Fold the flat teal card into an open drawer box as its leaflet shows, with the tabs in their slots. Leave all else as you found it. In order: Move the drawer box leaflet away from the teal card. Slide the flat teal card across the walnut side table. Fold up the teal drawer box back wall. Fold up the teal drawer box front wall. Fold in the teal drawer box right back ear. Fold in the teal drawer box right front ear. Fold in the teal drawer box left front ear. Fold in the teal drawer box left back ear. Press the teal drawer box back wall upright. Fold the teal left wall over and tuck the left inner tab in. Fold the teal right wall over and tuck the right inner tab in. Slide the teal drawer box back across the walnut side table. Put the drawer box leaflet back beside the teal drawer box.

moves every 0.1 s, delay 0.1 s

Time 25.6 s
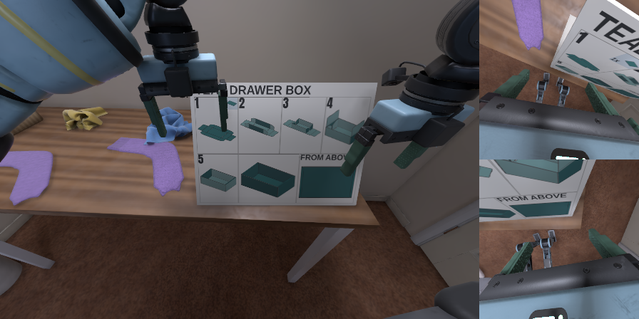C543 R565556304501600501599499517110e625496256 L476546320500600500599500517110e420524279

hold
R500498500 L500498500
R500492500e498489497 L500492500e501493499
R500485499e497479495 L500485499e501485497
R500479499501500500500e497474495 L500479499501500500500e502479496
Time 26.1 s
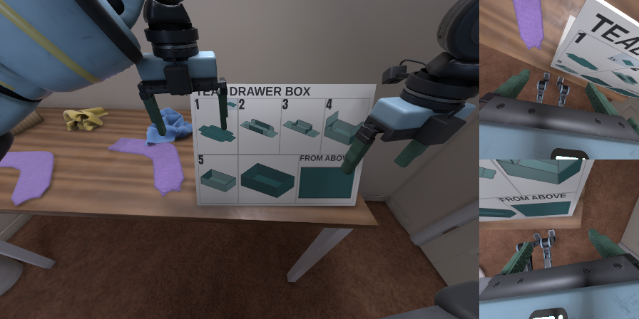C543 R565556304501600500599499517110e625496256 L476546320500600500599500517110e420525280

R500475500e496473495 L500475499e503476496
R500473500e496473495 L500472500e505475496
R500476500e497475496 L500476500e504477497
R500478500e497476497 L500477500e503478497
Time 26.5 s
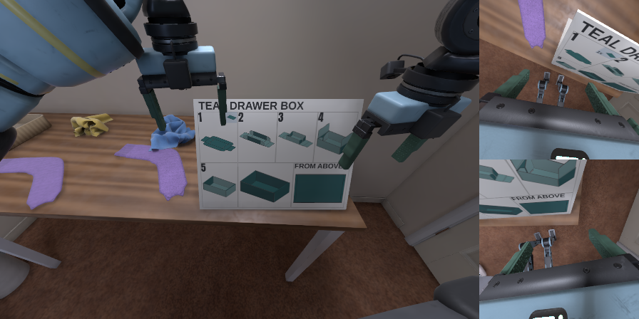C543 R565554307501600501599499517110e623494256 L475544322500600501598500517110e420524281

R500479500e497477497 L500479500e503478497
R500479500e498478497 L500480500e503479497
R500480500e498479498 L500481500e502480497
R500481501e498479498 L500481500e502480497
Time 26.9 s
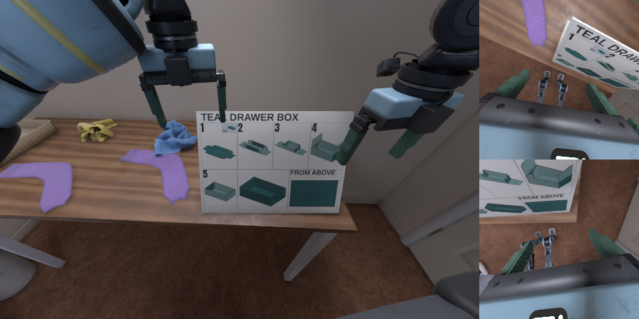C543 R564554309501600501599499517110e621493257 L475544325500600501599500517110e421524282

R500481501e498479498 L500481500e502481497
R500481500e498479498 L500481500e503481497
R500482500e498479498 L500481501e503481497
R500485500e498479499 L500485501e502483498
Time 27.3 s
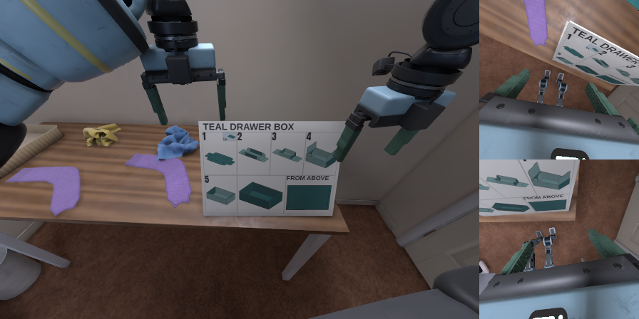C543 R564554312501600501599499517110e620492259 L475544327500600501599500517110e422524283

R500490501e498481501 L500491501e500486498
R500497501499500500500 L500498501499500500500
hold
hold
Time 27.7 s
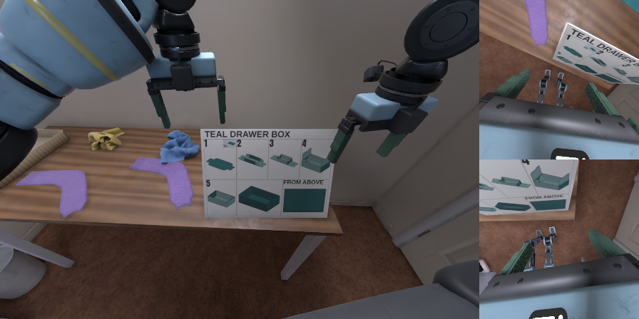C543 R564558314501600500599499517110e618492262 L474548330500600500598500517110e422525284

hold
hold
R500498500 L500498500
R500493500501500500500e500493498 L500492499501500500500e500493499
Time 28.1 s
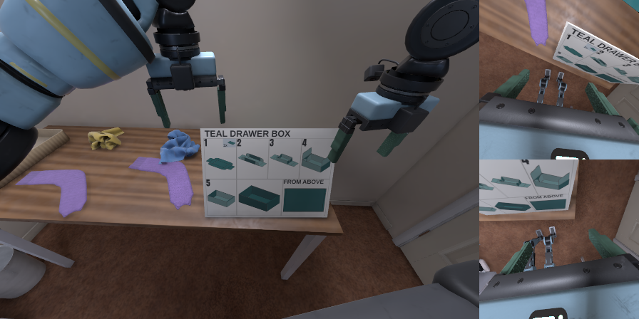C543 R564557314501600500599499517110e618492262 L474547330500600500599500517110e422525284

R500484499e500484496 L500483499e501484497
R500476499501500500500e498477495 L500475499501500500500e503477495
R500474499e498476495 L500474499e505476495
R500476500e498476497 L500476499e505478495
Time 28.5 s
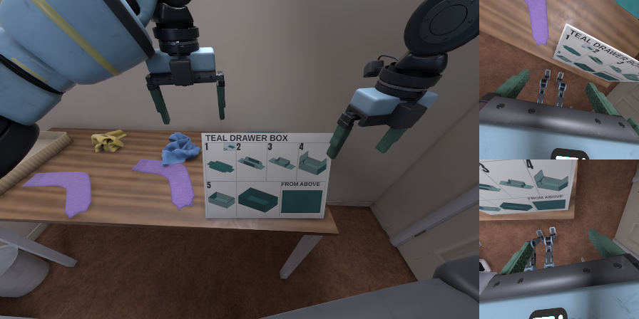C543 R563556316501600502599499517110e618493263 L474546332500600501599500517110e422525285

R500483501e497477500 L500484501e504482495
R500494501499500500500e497483503 L500495502499500500500e502489496
R500502501 L500503502e500498498
Le501503501
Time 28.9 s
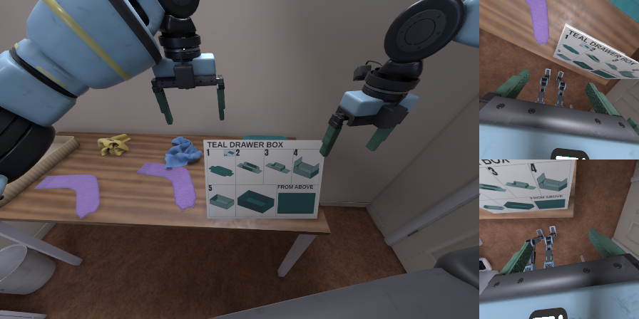C543 R562560321501600501599499517110e616493267 L473550337500600500599500517110e423527288

hold
hold
hold
B504499497
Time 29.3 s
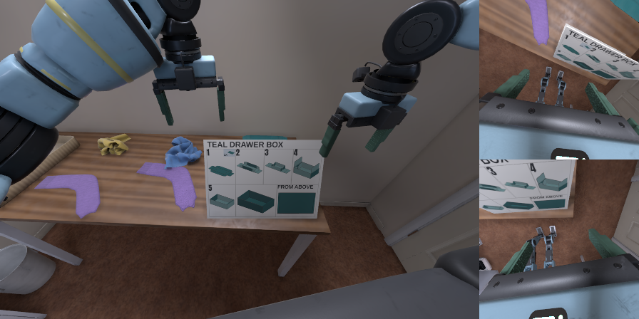C543 R562560321501600501599499517110e616492267 L473550337500600500598500517110e424527288

B516498489
B531496479
L500502505 B545494470
B554492464
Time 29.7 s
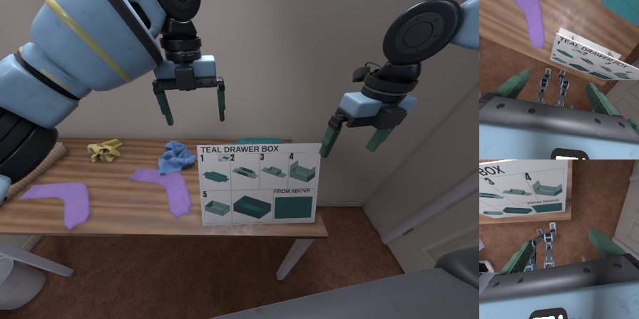C543 R562560321501600501599499517110e615493267 L473549337500600501599500517110e423527286

B557491461
B554492462
B547493467
B536495475
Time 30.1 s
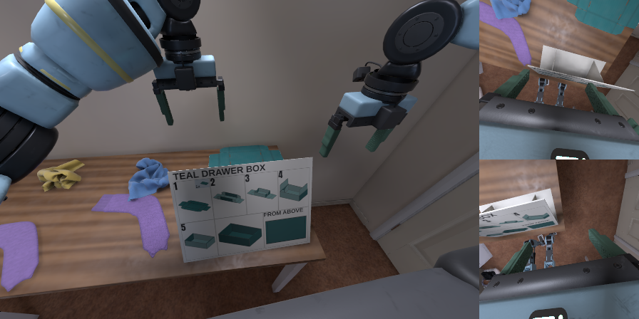C543 R562560321500600500599499517110e615492265 L473550336500600500598500517110e423527284

B522497484
B508499494
hold
hold
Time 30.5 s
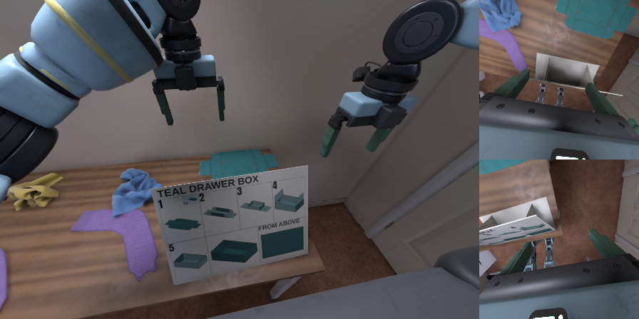C543 R562560321500600500599500517110e616492266 L473550336499600500598501517110e424527287

hold
hold
hold
hold
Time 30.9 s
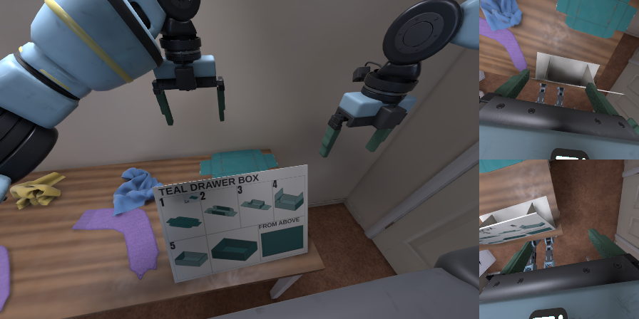C543 R562560321501600501599499517110e616492267 L473550337500600500598500517110e423527288

hold
L504503498499507498495e498498499
L508508497497514496490e498497499
L509509496496516495500e498499499
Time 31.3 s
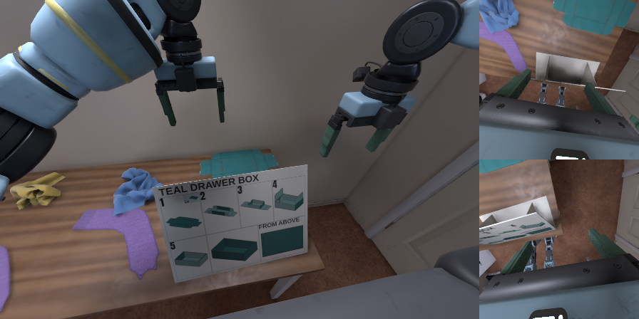C543 R562560321501600501599499517110e616492267 L474551336502600499599499510100e423527288

L509508495496516495495e498500499
L509508495496517495500e499499499
L509508496496517495495e501497499
L509507496496516494500e501497499
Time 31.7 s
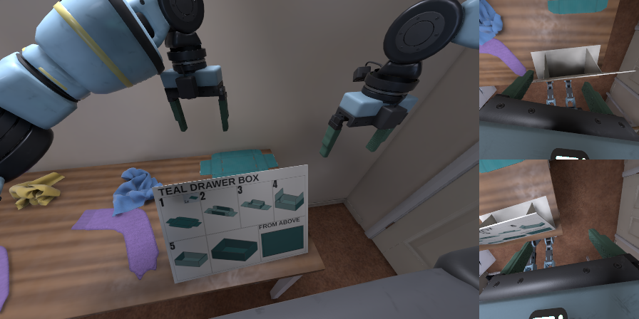C543 R563559321501600501599499517110e616492267 L478554334508599492599491485090e423526287

L509509495496516495495e503497500
L509509496496517495500e504500500
L509508496497517495495e505501501
R500500500 L509508496497516495500e506504502
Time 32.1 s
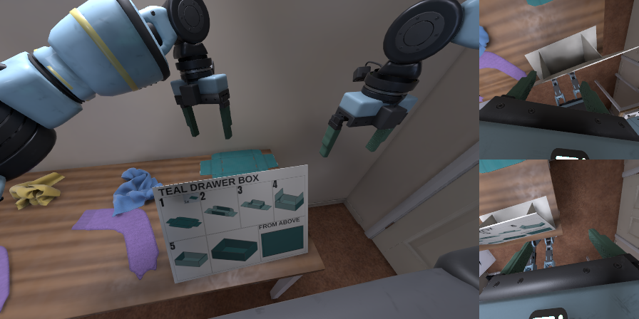C543 R562560321501600501599499517110e616492267 L482558332513598483591482462080e424525287

L509508496496516495495e508506502
L508510496496516495500e508509503
L509508496496516495495e511507503
L509508495496517495500
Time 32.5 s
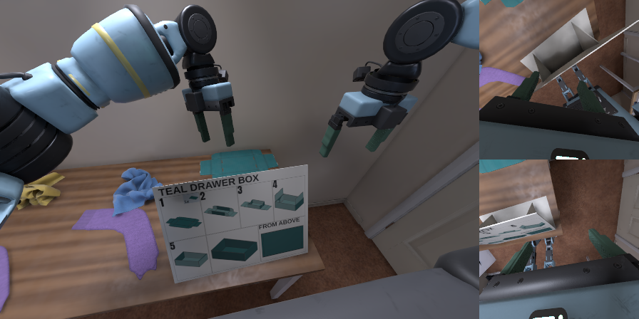C543 R562560321501600501599499517110e616492267 L486562330515596474577473443070e427528289

L509509495496517495495
L509510496496516495500e513505502
L509508496497516495495e512500501
L509508496497516495500e513502501
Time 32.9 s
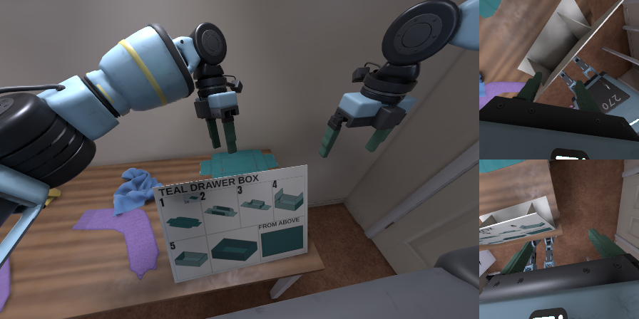C543 R562560321501600501599499517110e616492267 L490566329515593465558463427060e433531290

L509509495496516495495e515503501
L509508495496517495500
L508508496497517495495
L509509496496516495500e520504500
